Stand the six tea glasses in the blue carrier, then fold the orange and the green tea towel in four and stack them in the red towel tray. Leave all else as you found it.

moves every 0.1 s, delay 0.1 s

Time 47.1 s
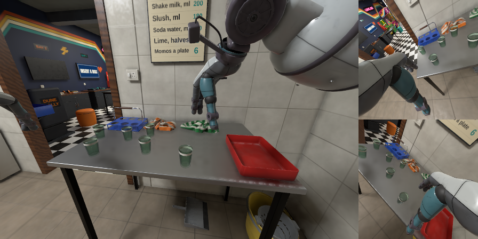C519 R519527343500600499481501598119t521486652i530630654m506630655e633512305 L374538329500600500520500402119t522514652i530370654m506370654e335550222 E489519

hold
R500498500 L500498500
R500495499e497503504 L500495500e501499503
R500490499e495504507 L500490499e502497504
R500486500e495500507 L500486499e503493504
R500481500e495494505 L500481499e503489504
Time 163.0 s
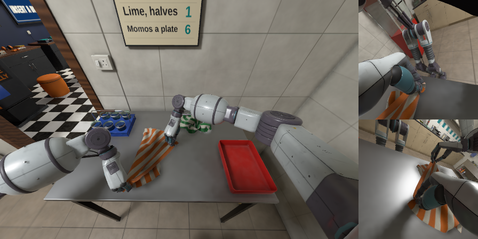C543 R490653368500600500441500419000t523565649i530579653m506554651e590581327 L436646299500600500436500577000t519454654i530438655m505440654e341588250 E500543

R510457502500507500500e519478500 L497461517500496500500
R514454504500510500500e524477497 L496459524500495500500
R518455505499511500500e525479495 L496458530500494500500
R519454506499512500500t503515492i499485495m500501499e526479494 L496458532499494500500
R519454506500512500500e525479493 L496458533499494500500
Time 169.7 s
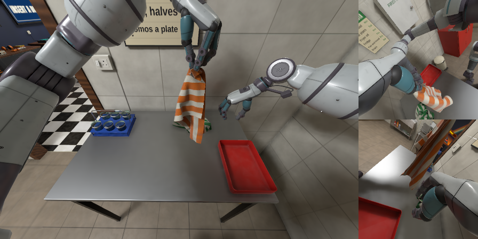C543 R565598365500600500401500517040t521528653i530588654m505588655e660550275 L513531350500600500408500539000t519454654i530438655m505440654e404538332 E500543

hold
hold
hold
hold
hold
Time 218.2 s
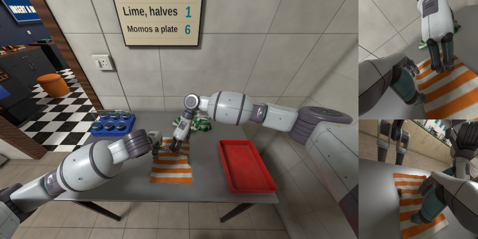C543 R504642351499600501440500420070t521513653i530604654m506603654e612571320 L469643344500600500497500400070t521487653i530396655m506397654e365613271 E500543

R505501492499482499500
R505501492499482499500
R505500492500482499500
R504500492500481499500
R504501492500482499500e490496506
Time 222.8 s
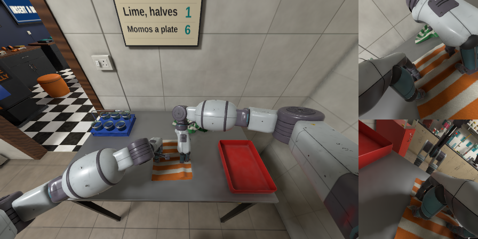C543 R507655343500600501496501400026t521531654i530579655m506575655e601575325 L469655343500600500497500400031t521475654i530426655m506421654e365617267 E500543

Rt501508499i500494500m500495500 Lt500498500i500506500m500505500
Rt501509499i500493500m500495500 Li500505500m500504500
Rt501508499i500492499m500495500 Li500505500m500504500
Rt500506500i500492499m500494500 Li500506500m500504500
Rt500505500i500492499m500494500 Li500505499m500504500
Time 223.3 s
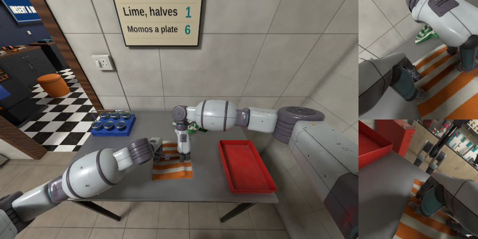C543 R507655343500600500496500400008t522541653i530570655m506567655e601575325 L469655343500600500497500400021t521472653i530435655m506428654e365617267 E500543

Rt500506500i500493500m500494500 Li500504499m500504500
Rt500502499i500493499m500495499 Lm500504500
Rt501516495i499490496m500494497 Lm500504500
Rt502529490i499482492m500490494 Lm500504500
Rt504539485i498477489m501487493 Lm500504500
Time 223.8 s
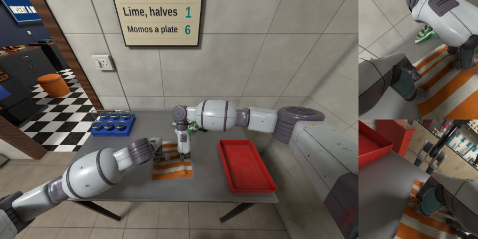C543 R507655343500600501497501400002t521541654i530565655m505563655e601575325 L469655344500600500497500400015t521472654i530439654m506435654e365617267 E500543

Lm500504500
Lt501487498i500503499m500501499
Lt502475494i499511495m500504497
Lt503464490i499518492m500507496
Lt503469489i499518491m500508496
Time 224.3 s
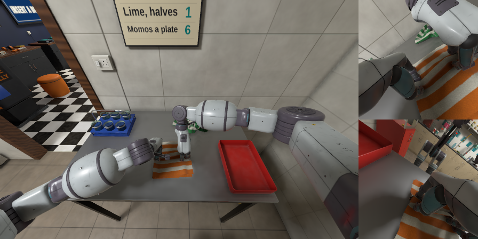C543 R507654343500600501496501400001t522543654i532565655m506563656e601575325 L469656343500600500497500400002t522463652i529442653m506439653e365617267 E500543

Lt503470489i499519491
Lt503469489m501507497
Lt503469489m501508497
Lt503468489
Lt503468488m501508496
Lt503467488
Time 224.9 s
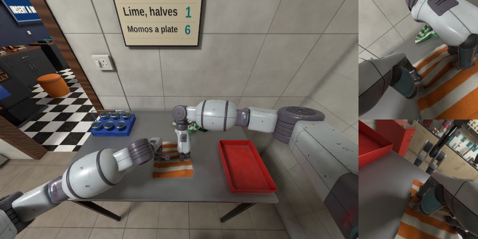C543 R507654343500600501497501400001t522543654i532565655m506563656e601575325 L469655343500600500497500400000t522460653i531442654m505442653e365617267 E500543

R501499500 L499498501
R501491500 L499490501
R501484500 L500482501
R500478500 L500478500e498492509
R500479499 L500479499
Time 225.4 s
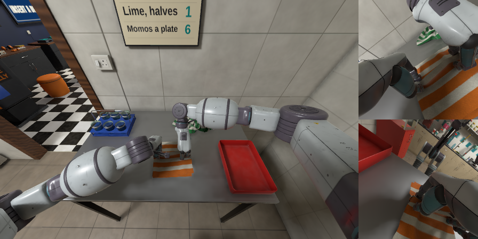C543 R507650342500600500497500400001t522543654i532564655m506564656e602573325 L469650343500600500497500400000t522460653i531441654m506442653e365616267 E500543

R500481500 L499481500
R500487500 L500487500
L500494500
hold
hold
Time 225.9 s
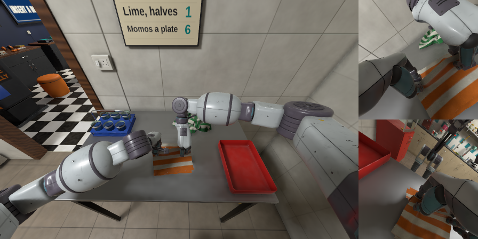C543 R507643343500600500497500400001t522543654i532564655m506564656e603570325 L469643343500600500497500400000t522460653i531441654m506442653e365613271 E500543

hold
hold
hold
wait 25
R500487499500501500500e502491501 L500487501500501500500
R500474498500502500500e505485501 L500474502500503500500
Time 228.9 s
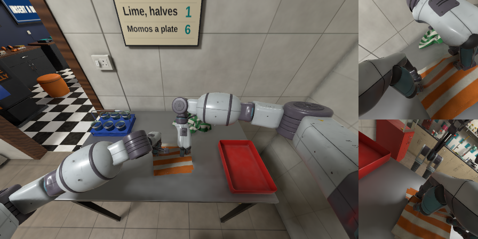C543 R507643342500600500496500400001t522543654i532564655m506564656e603570325 L469643343500600500497500400000t522460653i531441654m506442653e365613271 E500543

R501463498500504500500e508480500 L501462503500505500500
R503462495499506500500e511483498 L504460502500506500500
R506459493500510500500e518482495 L509458504500510500500
R509459490500514500500e524482490 L515459506499514500500
R513467487499517500500e529486485 L521466507499516500500
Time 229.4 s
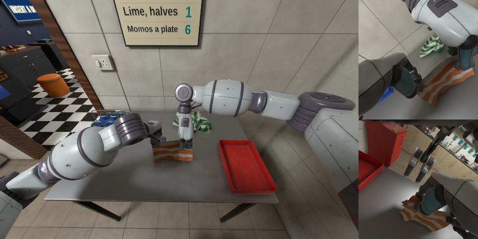C543 R509623340500600501485501401001t522543654i532564655m506564656e609561325 L472624345500600501484501401000t522459653i531441654m506442653e365607278 E500543

R516473486499518500500e532488482 L524471508500518500500
R517480484499519500500e534492479 L526479507500519500500
R517480484499519501500e535492477 L527480507500519500500
R517480485500519501500e535491474 L528480507500519500500
R518483485499519501500e535492472 L529482507500519500500
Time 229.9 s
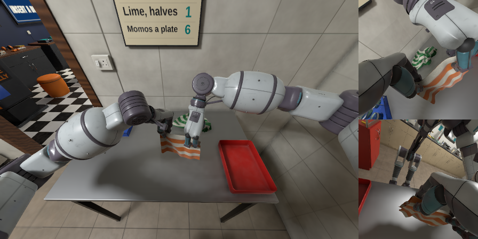C543 R517610332500600501454501411001t521543654i532564655m506564656e625554315 L485610349500600500453500412000t522459653i531441654m506442653e371601291 E500543

R521484485499519501500 L533484506500519499500
R525488486499519501500 L539488504499519499500
R530492487500519500500 L546492502500519500500
R533495488500519500500 L552494501500519500500
R535498488500518501500e536494453 L555498499500518500500
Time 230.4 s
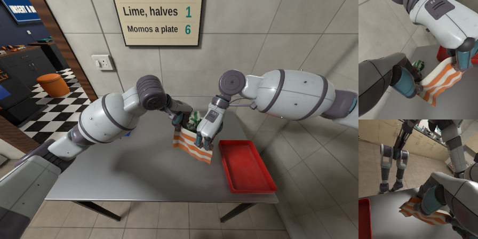C543 R530603325501600501426501432001t521543654i532564655m506564656e643551298 L505604351500600500426500433000t522459653i531441654m506443652e384599305 E500543

R536499489500518501500e534493451 L556499498500517499500
R536499489500517500500e531494450 L556499498500517499500
R535500489499517500500e528495449 L555500497500517499500
R535499489499517501500 L555499498501517500500
R536501489500517500500 L555501498500517500500
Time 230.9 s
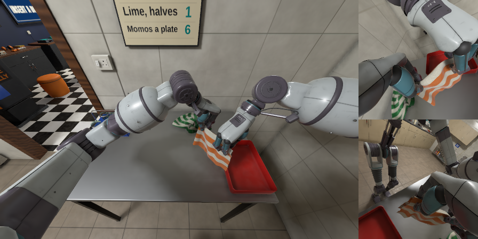C543 R548603320500600500409500459001t521543654i532564655m506564656e660548273 L533603350500600500409500459000t522459653i531441654m506443652e408598319 E500543

R536500489500517500500 L556500498500517499500
R535500490500517500500 L555499498500517499500
R534500490500517500500 L554500498500517499500
R532500490500516500500 L551500498501516499500
R526500492500513500500 L541500498501513499500
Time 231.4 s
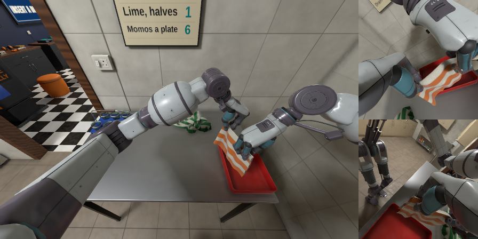C543 R566603314500600500401500489001t520543654i532564655m506564656e670545245 L562603350500600499401500489000t522459653i531441654m506443652e434595327 E500543

R518500494500509500500 L529500499500509500500
R509499497 L514500501
hold
R499500501 L499500501501500499500
hold
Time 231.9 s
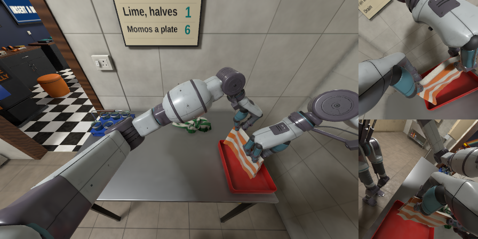C543 R573603312500600500400500499001t520543654i532564655m506564656e672543231 L573604349500600499400500500000t522459653i531441654m506443652e447593329 E500543

hold
R501500499500501500500
R500502500 L499502500
R498511500 L497511500
R496521500 L496521501
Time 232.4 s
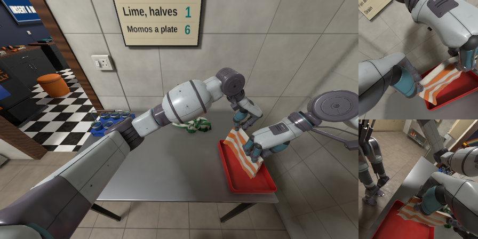C543 R573604312500600500400500500001t520543654i532564655m506564656e672543232 L572604349500600500400500500000t522459653i531441654m506443652e446593329 E500543

R495527500 L495528501
R495528500 L495529501
R495529500 L495530500
R495530500 L495529500
R495529499 L494529500
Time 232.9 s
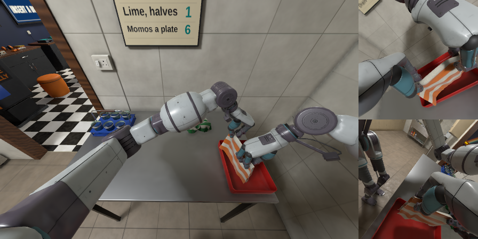C543 R570618312500600500400500500001t520543654i532564655m506564656e672545235 L570619349500600500400500500000t522459653i531441654m506443652e442600325 E500543

R497528499 L496529500
R504524500 L504525500
R513520500 L514520500
R521515499501500501500 L521514500500500501500
R524513499500500502500 L524512499500500502500
